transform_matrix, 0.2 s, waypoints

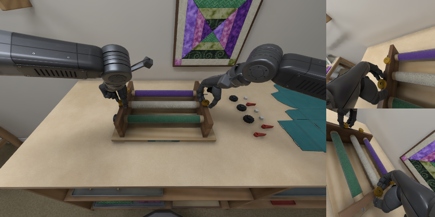R 525 -175 131, 0 0 -100, 85 53 -1, 33, tips 16 23 124, 24 72 126, 6 71 125, -10 40 62, -22 40 57. L 527 165 131, -1 0 -100, -79 -62 0, 33, tips 15 -23 124, 24 -71 125, 7 -71 125, -10 -40 63, -22 -40 56. Base. Head 0 36. Camera 154 -1 462, 71 0 -70, 0 -100 0
right matrix: -0.533 0.846 -0.004 0.525 0.846 0.532 -0.004 -0.175 -0.002 -0.005 -1.000 0.131; gripper: 0.033; thumb: 0.016 0.023 0.124; index: 0.024 0.072 0.126; middle: 0.006 0.071 0.125; ring: -0.010 0.040 0.062; little: -0.022 0.040 0.057
left matrix: 0.615 -0.788 -0.006 0.527 -0.788 -0.615 0.004 0.165 -0.007 0.003 -1.000 0.131; gripper: 0.033; thumb: 0.015 -0.023 0.124; index: 0.024 -0.071 0.125; middle: 0.007 -0.071 0.125; ring: -0.010 -0.040 0.063; little: -0.022 -0.040 0.056
base: 0.000 0.000 0.000
head: -0.001 0.634

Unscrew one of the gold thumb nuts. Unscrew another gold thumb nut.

right matrix: -0.142 0.990 -0.007 0.525 0.990 0.142 -0.002 -0.175 -0.001 -0.007 -1.000 0.131; thumb: 0.015 0.023 0.124; index: 0.024 0.071 0.126; ring: -0.010 0.040 0.064; little: -0.021 0.040 0.058
left matrix: 0.251 -0.968 -0.006 0.528 -0.968 -0.251 0.003 0.165 -0.005 0.005 -1.000 0.131; gripper: 0.034; thumb: 0.015 -0.022 0.124; middle: 0.007 -0.070 0.125; ring: -0.010 -0.041 0.064; little: -0.022 -0.040 0.058
base: 0.000 0.000 -0.001
head: -0.005 0.633
